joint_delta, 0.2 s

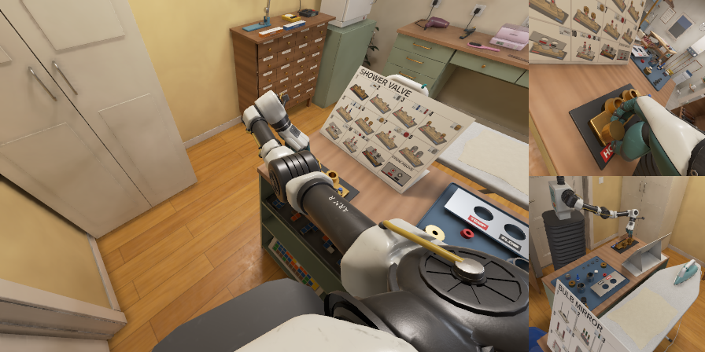R joints 58 6 29 -25 -111 129, 536 -387 65, 0 0 -100, -75 -66 0, 25, tips 5 29 123, 25 68 125, 7 69 126, -10 41 57, -21 41 52. Torso joints 405. Base. Head -25 50. Camera 68 -37 642, 57 -27 -77, -42 -91 0

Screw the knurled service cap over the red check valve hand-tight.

R501500501504496504485t510516495i498493498m500490496r499501499l500500499 B500500500 E500500
